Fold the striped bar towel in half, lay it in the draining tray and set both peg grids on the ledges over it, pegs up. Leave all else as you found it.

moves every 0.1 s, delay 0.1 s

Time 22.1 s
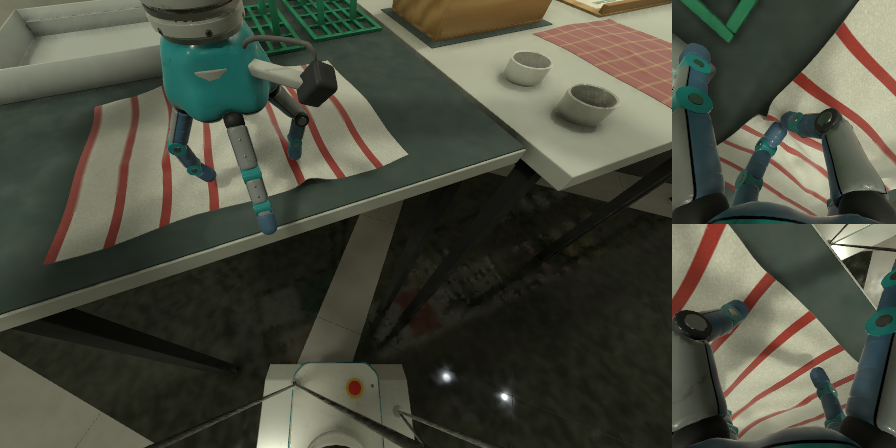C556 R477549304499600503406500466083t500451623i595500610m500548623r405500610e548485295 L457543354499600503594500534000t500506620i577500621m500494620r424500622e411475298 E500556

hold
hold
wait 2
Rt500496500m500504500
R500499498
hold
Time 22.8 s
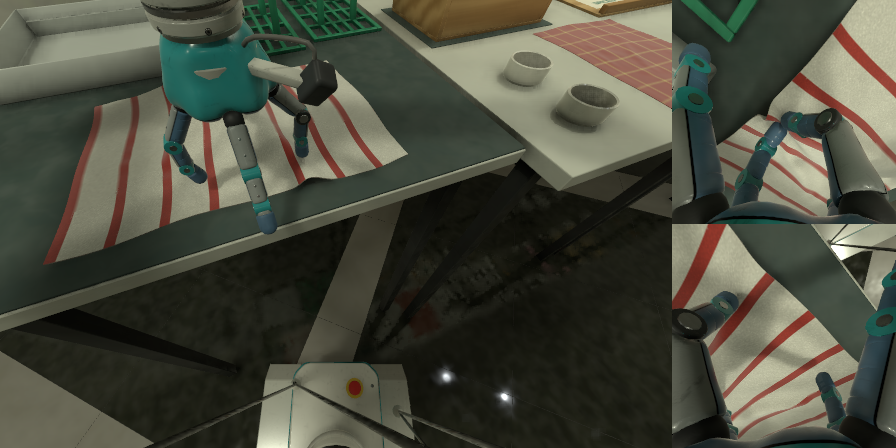C556 R477549304499600503406500466099t500443623i595500610m500556623r405500610e548485295 L457543354499600503594500534000t500506620i577500621m500494620r424500622e411475298 E500556

hold
L500498499
hold
R500499499t500493500m500507500
R500500498m500508500
R500501498m500506500
R500501498t500495500m500506500
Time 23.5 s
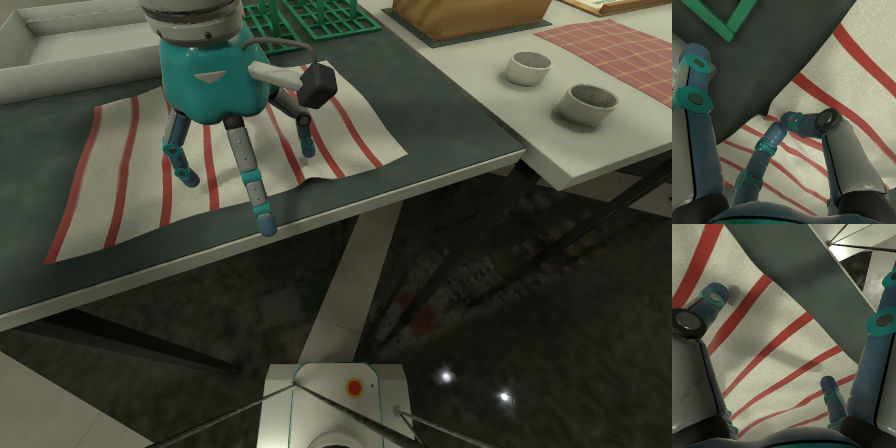C556 R477550303499600503406500466115t500435623i595500610m500564623r405500610e548485295 L457543354499600503594500534000t500506620i577500621m500494620r424500622e411475298 E500556

R500502498
R500504498
R501505499
R501504499
R501503499
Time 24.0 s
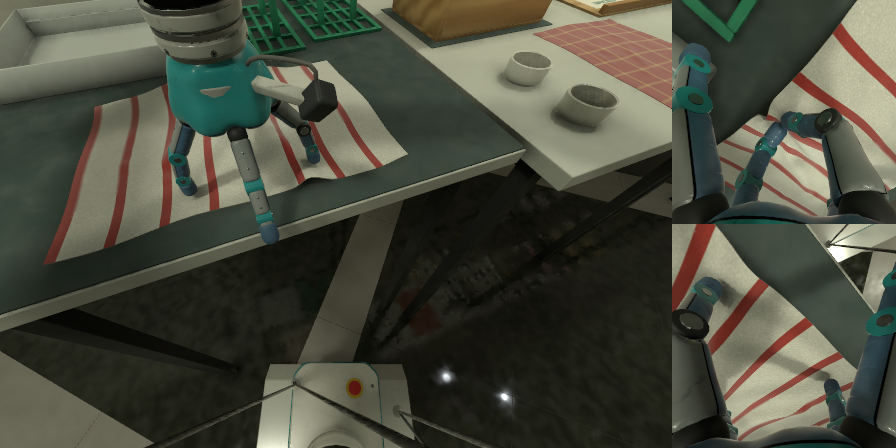C556 R477552303499600503406500466124t500431623i595500609m500569623r405500609e548486295 L457543354499600503594500534000t500506620i577500621m500494620r424500622e411475298 E500556

hold
hold
hold
R500499499
R500501499
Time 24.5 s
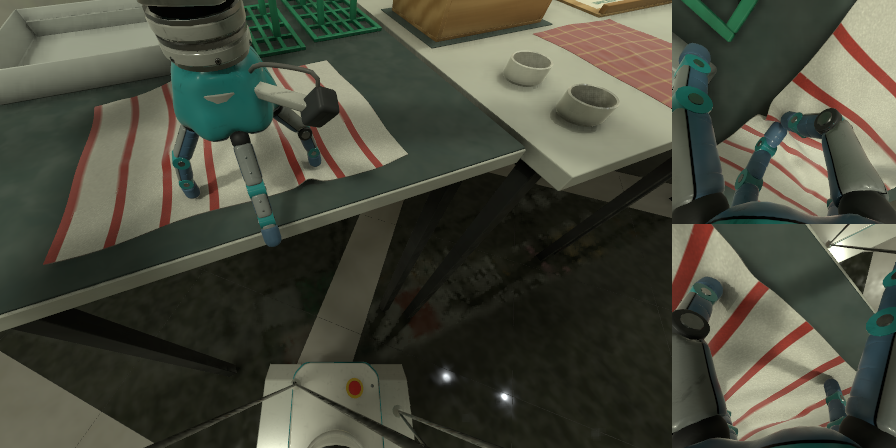C556 R477553303499600503406500466124t500431623i595500609m500569623r405500609e548487295 L457543354499600503594500534000t500506620i577500621m500494620r424500622e411475298 E500556

R500502499
R500503499
hold
R500503499
hold
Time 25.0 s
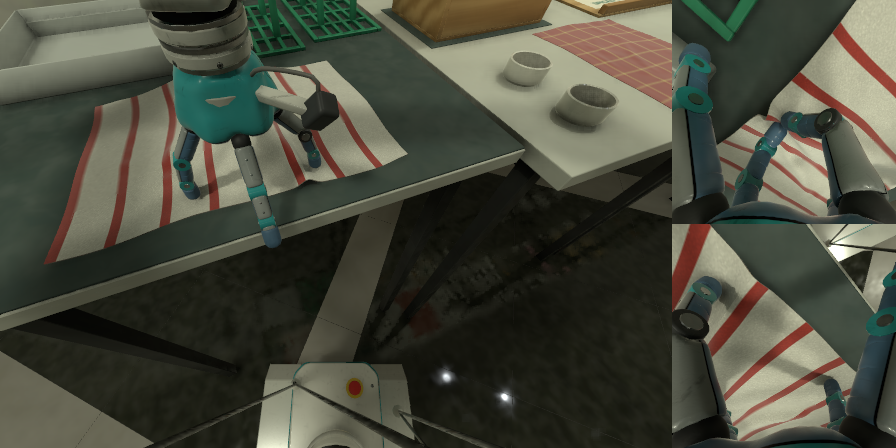C556 R477553303498600503406500466124t500431623i595500609m500569623r405500609e548487295 L457543354499600503594500534000t500506620i577500621m500494620r424500622e411475298 E500556

R500502500t500501500
hold
hold
hold
Rt500502501
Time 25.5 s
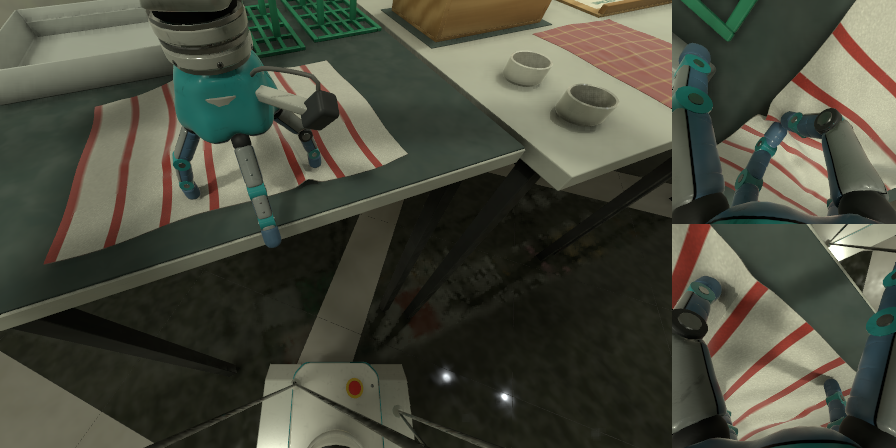C556 R477553303498600503406499465125t500430623i595500609m500569623r405500609e548487295 L457543354499600503594500534000t500506620i577500621m500494620r424500622e411475298 E500556

hold
hold
Rt500505501i501500499m500495501r499500499
Rt500512503i499500501m500484504r501500501
Rt500519503i496500503m500473503r504500503
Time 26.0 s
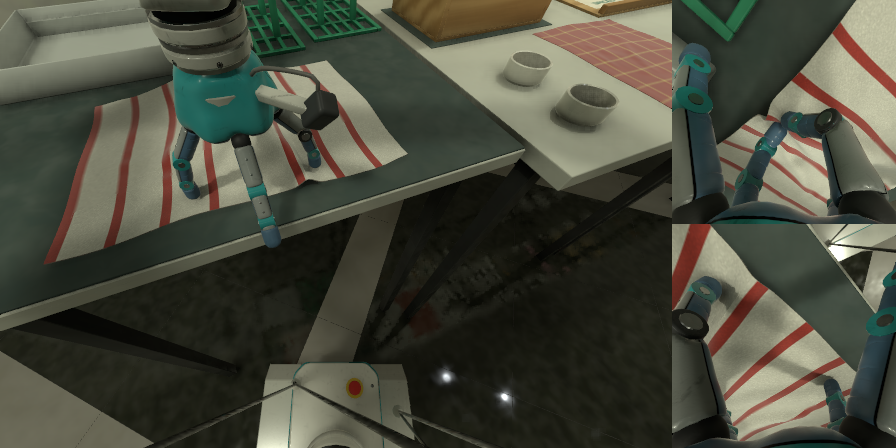C556 R477553303498600503406500466124t500431623i595500610m500568623r405500610e548487295 L457543354499600503594500534000t500506620i577500621m500494620r424500622e411475298 E500556

R500501499t500520503i494500505m500471503r506500505
Rt500528502i494500504m500459500r506500504
Rt500526499i495500504m500461497r505500504
Rt500525498i494500504m500462495r506500504
R502504500t500516497i494500504m500476495r506500504
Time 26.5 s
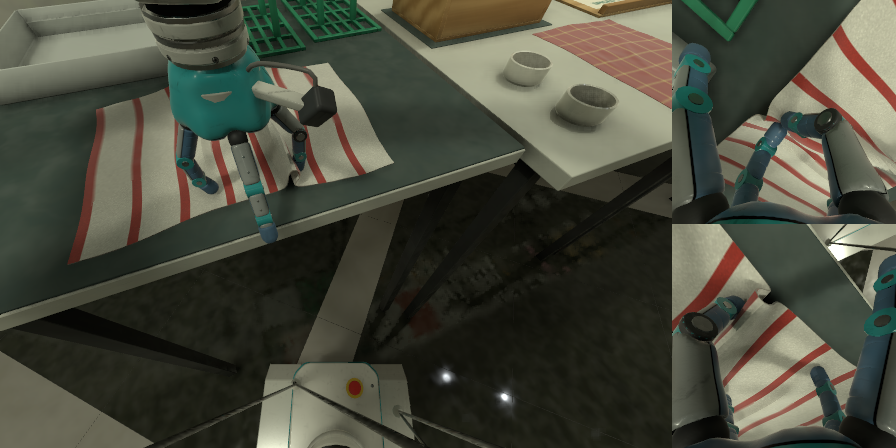C556 R476553303498600504406500465074t500454625i588500615m500542625r412500615e548487295 L457543354499600503594500534000t500506620i577500621m500494620r424500622e411475299 E500556

R502503500t500507498i497500502m500489497r503500502
R500501499t500495500i504500497m500512501r496500497
R498500498499500501500t500483500i511500492m500530502r489500492
Rt500479500i511500491m500534501r489500491
Rt500480499m500534500
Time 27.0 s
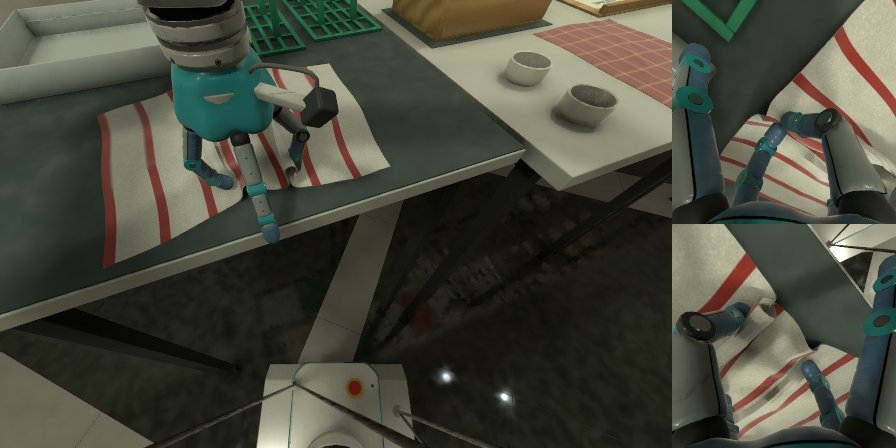C556 R477553303499600503406500466070t500452624i591500613m500535623r409500613e548487295 L457543354499600503594500534000t500506620i577500621m500494620r424500622e411475298 E500556

Rt500490499m500533498
Rt500498500i502500498m500531496r498500498
Ri502500498m500527494r498500498
Rt500502500i502500498m500516494r498500498
R500500499i504500496m500498500r496500496
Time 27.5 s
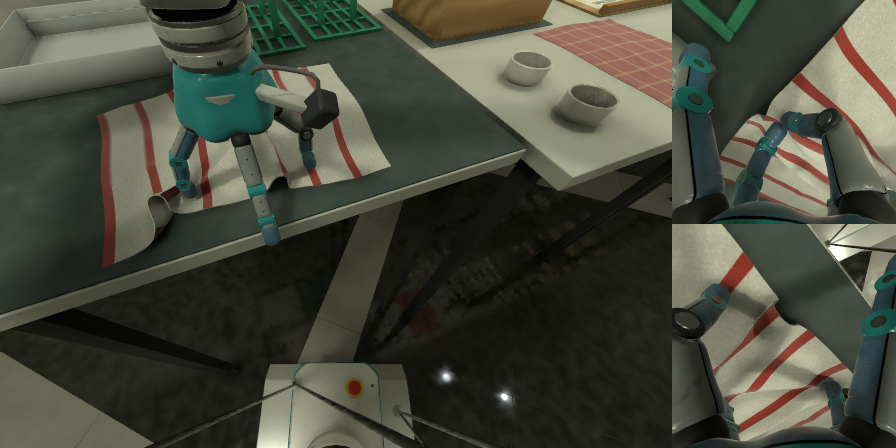C556 R477553303499600503406500466124t500437623i592500612m500575619r408500612e548487294 L457543354499600503594500534000t500506620i577500621m500494620r424500622e411475298 E500556

R500501499t500504500m500489503
R500502499m500486504
Rm500489503
Rt500503501m500491502
hold
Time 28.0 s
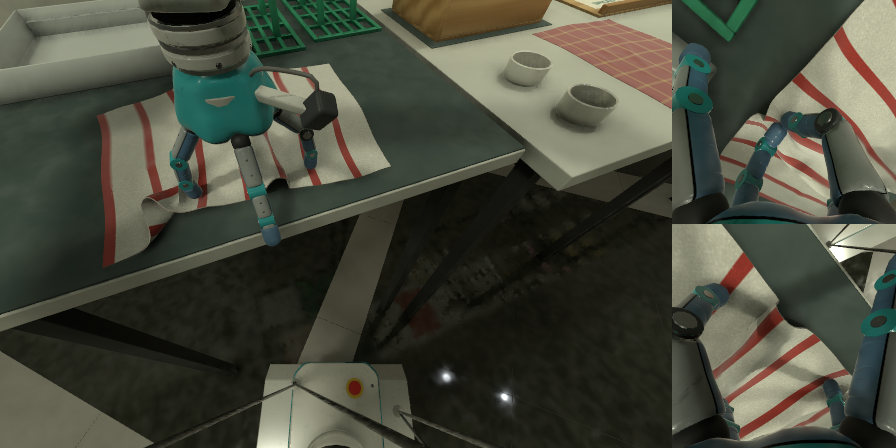C556 R477554303499600503406500466117t500437622i592500612m500567622r408500612e548487294 L457543354499600503594500534000t500506620i577500621m500494620r424500622e411475298 E500556

Rt500504501
Rt500510501m500492501
R501503499t500500501
Rm500491501
R500502499
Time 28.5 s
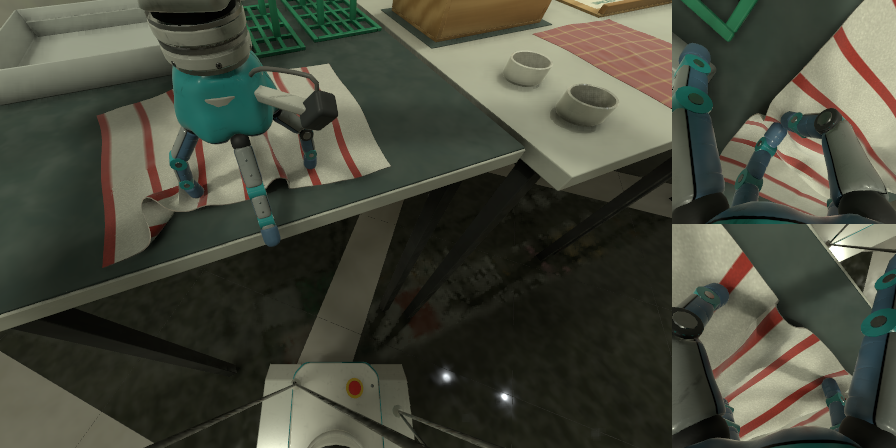C556 R477554303499600503406500466115t500436622i592500612m500564622r408500612e548487295 L457543354499600503594500534000t500506620i577500621m500494620r424500622e411475298 E500556

Rm500491502
Rm500491502
Rm500495502
Rt500513502i503500498m500479502r497500498
Rt500526501i501500500m500461498r499500500
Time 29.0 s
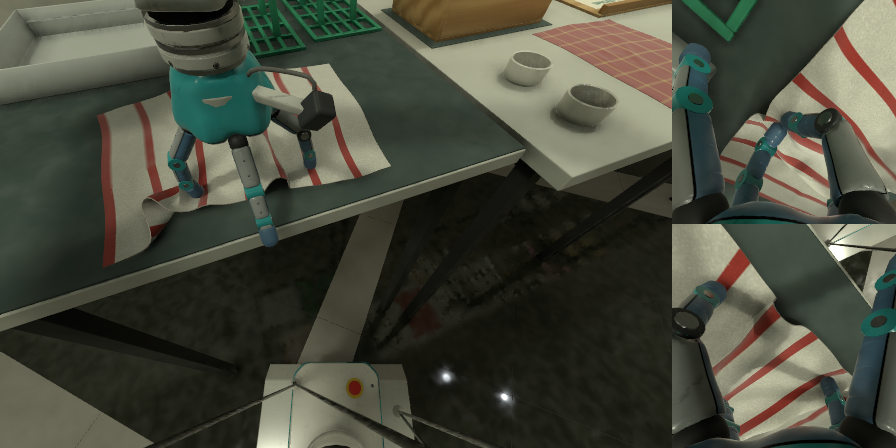C556 R476553303499600503406500466114t500435623i592500612m500562622r407500612e548487294 L457543354499600503594500534000t500506620i577500621m500494620r424500622e411475298 E500556

Rt500537498i497500502m500447490r503500502
R502503500t500536497i494500505m500451488r506500505
R500503499t500536492i494500504m500464485r506500504
R497502497t500530491i497500502m500485493r503500502
Rt500514495i498500502m500501503r503500502
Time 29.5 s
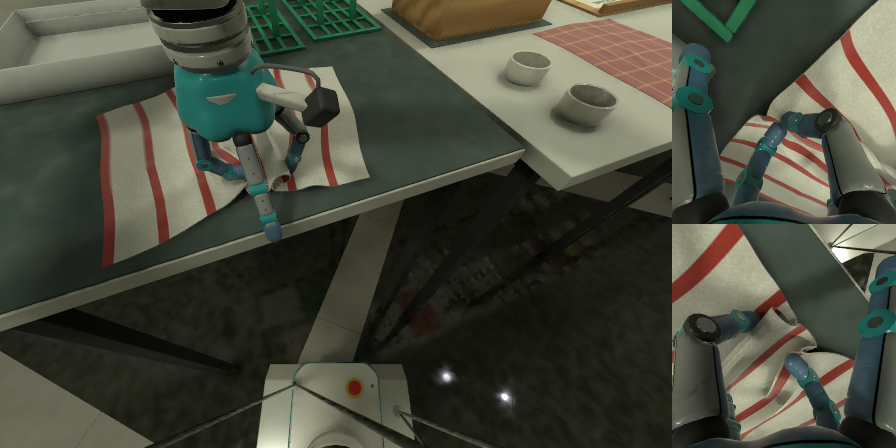C556 R477554303500600503406501466021t500473620i586500616m500508611r413500616e548487294 L457543354499600503594500534000t500506620i577500621m500494620r424500622e411475298 E500556

Rt500499501i500500501m500508507r500500501
Rt500489505i504500497m500519510r496500497
Rt500482506i505500496m500528509r491500493
Rt500482504i507500495m500529506
Rt500476503i508500493m500520504r492500493
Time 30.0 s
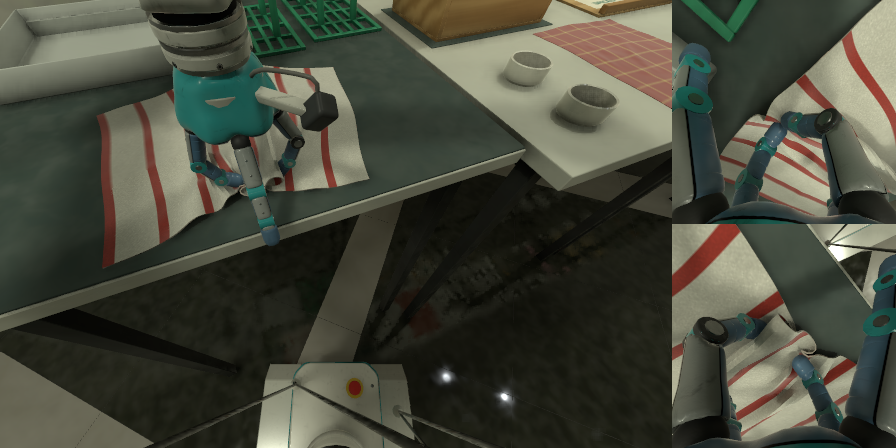C556 R477554303498600503406500466039t500471621i589500614m500524620r410500614e548488294 L457543354499600503594500534000t500506620i577500621m500494620r424500622e411475298 E500556

R501502500i506500495
R501503500t500487501
Rt500494501
Rt500501501m500504501
R502502500t500500501m500500501
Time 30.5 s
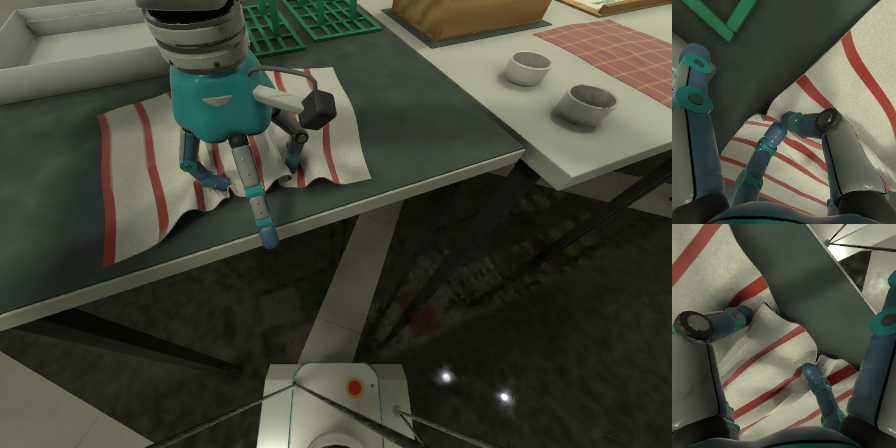C556 R476553303498600503406499466061t500459622i596500608m500534622r408500612e548487295 L457543354499600503594500534000t500506620i577500621m500494620r424500622e411475298 E500556

Rt500506500i499500501m500491499r497500498
Rt500511498i496500504m500482496r501500500
Rt500519495i494500505m500473490r503500502
Rt500519495i494500505m500476491r505500504
Rt500514497i495500504m500488496r505500504
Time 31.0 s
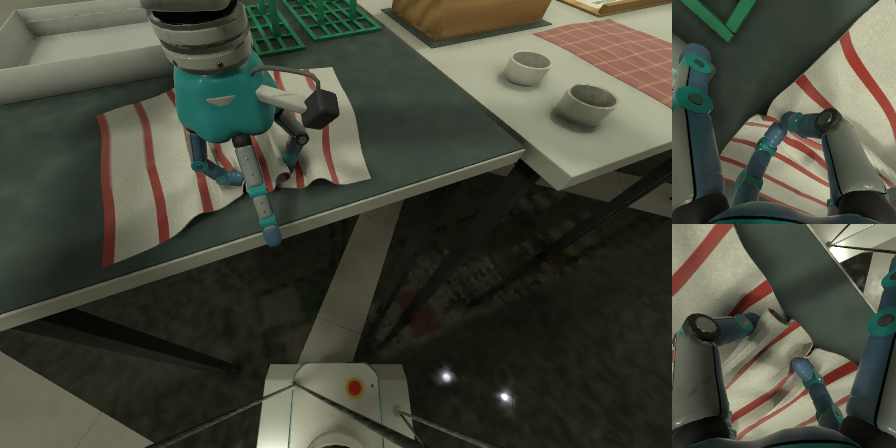C556 R477554303499600503406500466031t500471620i592500612m500515617r409500613e548487294 L457543354499600503594500534000t500506620i577500621m500494620r424500622e411475298 E500556

Rt500504501i495500504m500499503r506500504
R500500499t500499502i494500504m500505505r506500504
R500501499t500498502i496500503m500506505r506500503
R500502499t500498502i499500501m500504504
Rm500503503r502500501
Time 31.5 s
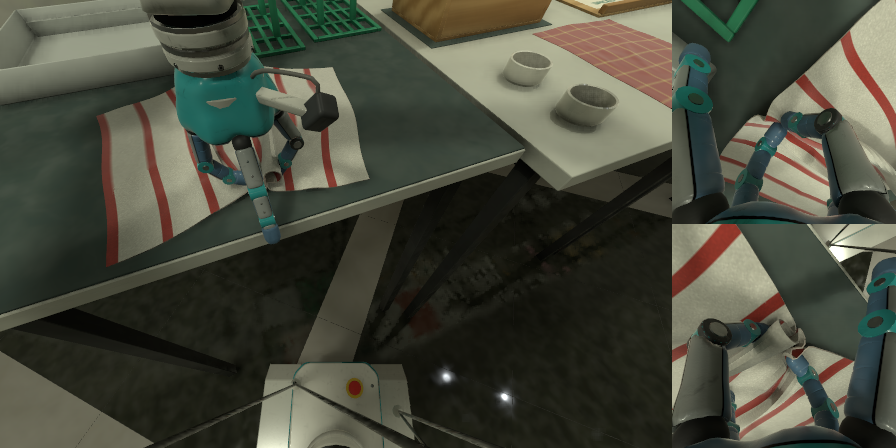C556 R477554303499600503406500466022t500478620i585500617m500513619r418500618e548488294 L457543354499600503594500534000t500506620i577500621m500494620r424500622e411475298 E500556

Ri502500499m500504502r498500499
Rt500495503i503500497m500510503r493500496
Rt500491503i509500493m500516503r489500492
Rt500490503i509500493m500518503r489500492
R500502499t500489503i507500494m500518503r491500493
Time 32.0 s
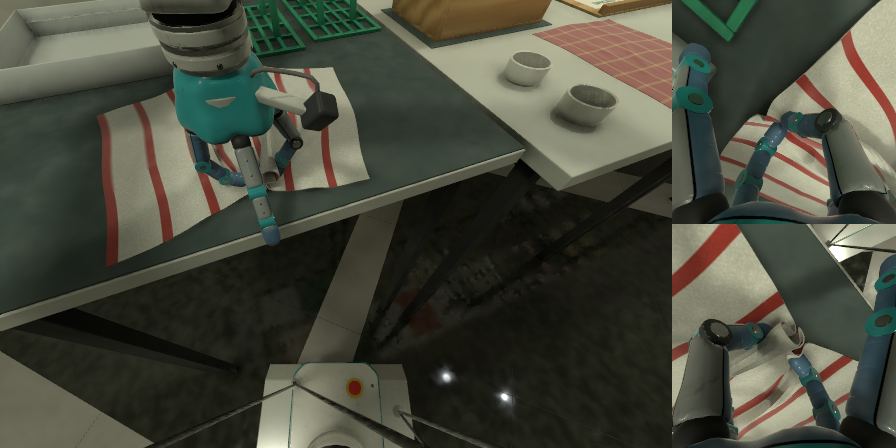C556 R477554303499600503406500466027t500478620i591500613m500518620r411500614e548488295 L457543354499600503594500534000t500506620i577500621m500494620r424500622e411475298 E500556

Rt500487503m500518503
Rt500486504i502500498m500517503
Rt500486504m500517503
Rt500492503i503500497m500508503
R502502500t500501501i501500499m500495500r501500501
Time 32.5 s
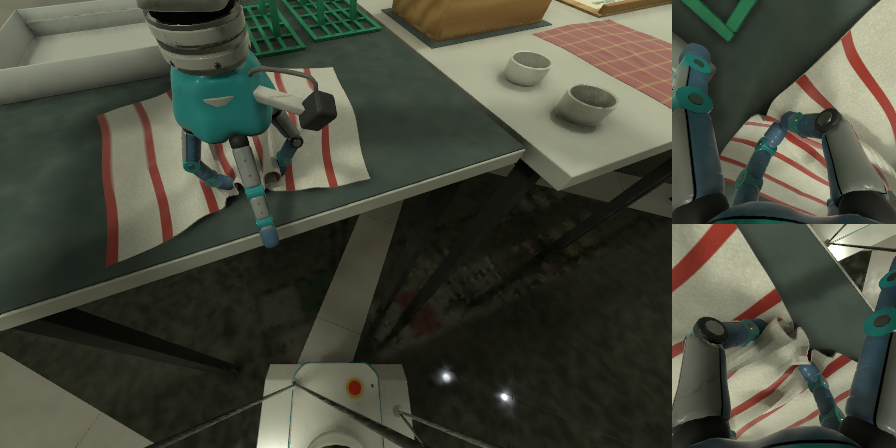C556 R476553303498600503406499466043t500473621i594500611m500530621r404500609e548488295 L457543354499600503594500534000t500506620i577500621m500494620r424500622e411475299 E500556

Rt500508498i499500501m500484496r505500504
Rt500514495i497500503m500476491
Rt500518492i495500504m500471486r505500504
Rt500513495i495500504m500484493r505500504
Rt500504500i495500504m500497501r505500504
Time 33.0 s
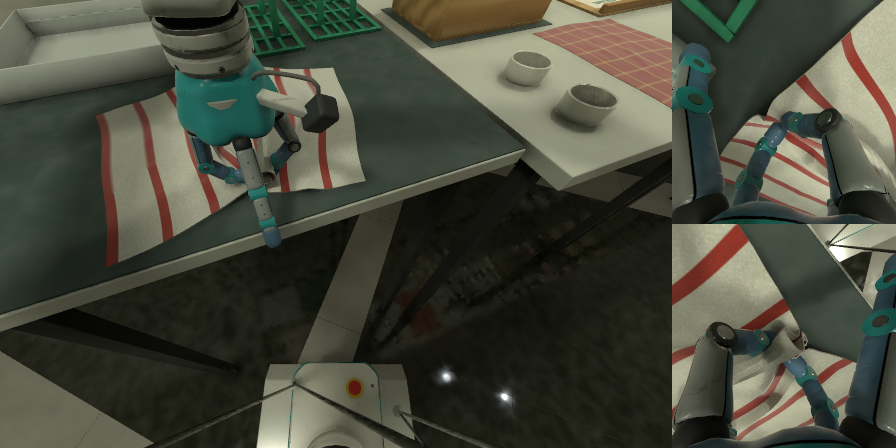C556 R477554303499600503406500466003t500488616i590500614m500505613r409500613e548488294 L457543354499600503594500534000t500506620i577500621m500494620r424500622e411475298 E500556

R500499499t500498503m500506506r506500504
R500501500t500497503i497500502m500507506r506500504
R500503500t500499503m500504505r505500503
R500504500t500499504i501500500m500503504r504500502
R500503500i502500498m500504504r501500500
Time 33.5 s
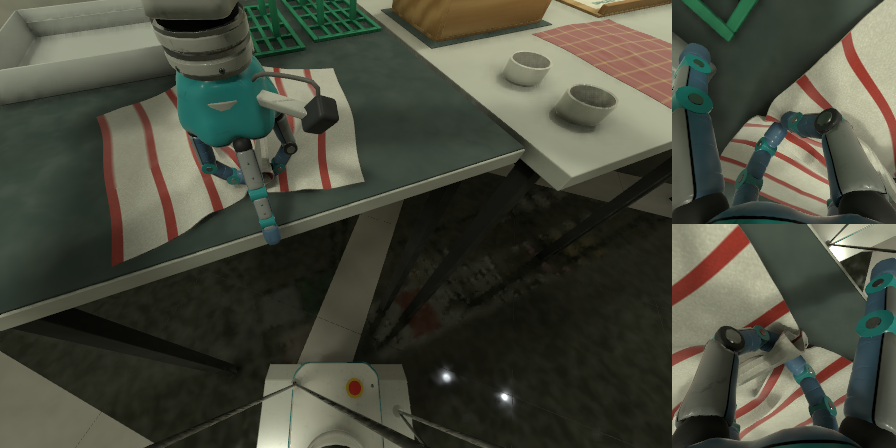C556 R477554303499600503406500466005t500489618i585500618m500507617r417500618e548488294 L457543354499600503594500534000t500506620i577500621m500494620r424500622e411475299 E500556

Rt500497504i503500498m500505504r498500499
R499503499t500493503i504500497m500509504r492500495
Rt500489504i510500492m500514505r489500492
R500502500t500487504i507500494m500515505r490500492
R501502500t500486504m500517505r492500493
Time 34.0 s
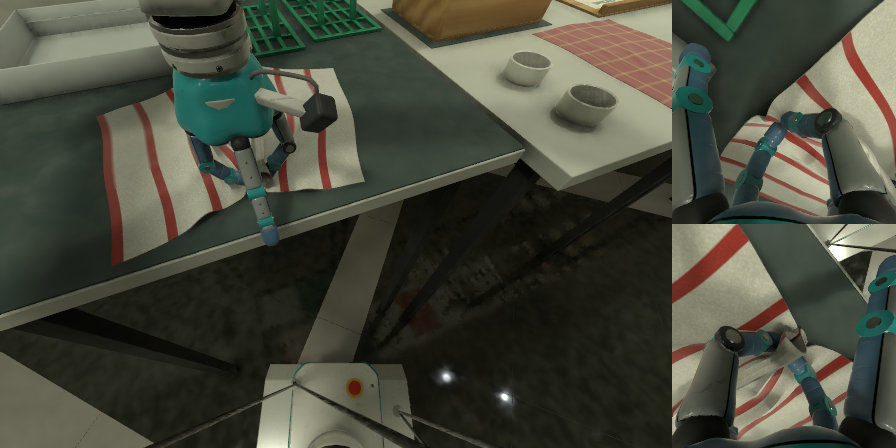C556 R476554303499600503406500466009t500488619i590500614m500511619r410500614e548488294 L457543354499600503594500534000t500506620i577500621m500494620r424500622e411475298 E500556

Rt500485504i504500497m500516504r495500496
Rt500484505i503500497m500517505
R501502500t500485505m500517505
Rt500496503i505500496m500504502
Rt500505499i503500497m500491497r504500503
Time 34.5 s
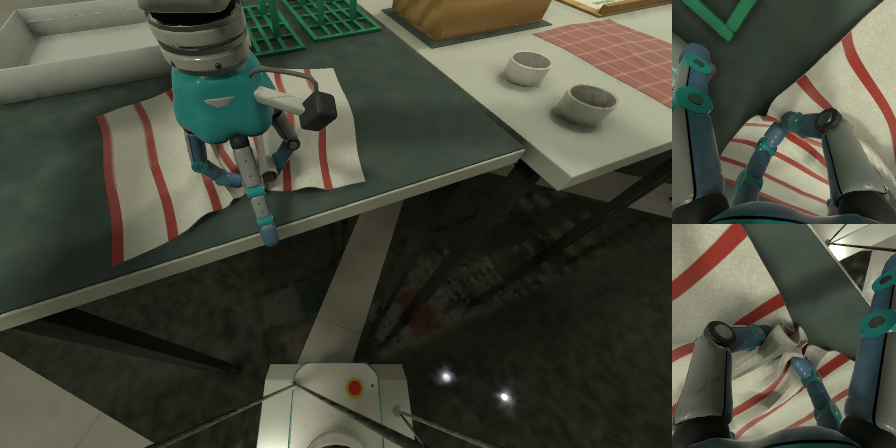C556 R476554303498600503406499466026t500480621i591500613m500519621r404500608e548488295 L457543354499600503594500534000t500506620i577500621m500494620r424500622e411475299 E500556

R502502500t500513494i501500499m500480490r505500504
Rt500518491i497500502m500473484r505500504
Rt500518490i496500503m500476484r505500504
R500500499t500510495i497500502m500487492r505500504
R500501498t500506498i498500501m500491497r505500504
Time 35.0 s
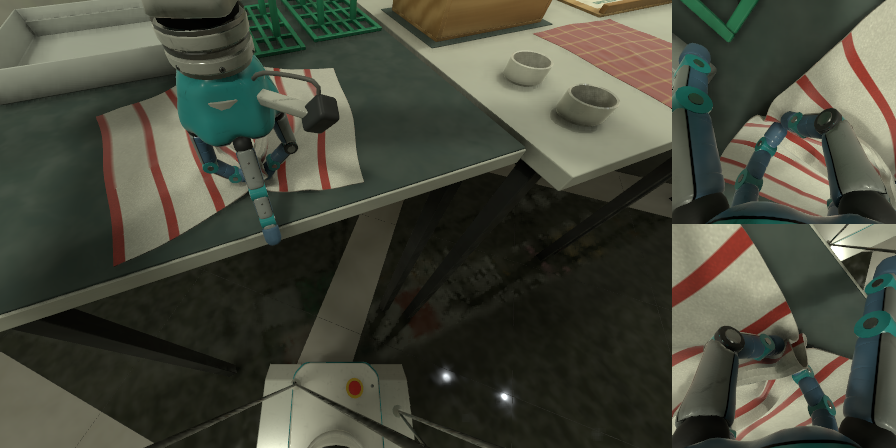C556 R477554303499600503406500466000t500491617i586500617m500504615r410500613e548488294 L457543354499600503594500534000t500506620i577500621m500494620r424500622e411475298 E500556

Rt500504499m500495499r506500504
R499502499t500504500m500498501r506500504
Rt500503501m500500503r506500503
Rt500502501i502500499m500501503r502500501
Rt500498502i509500494m500505504r495500497
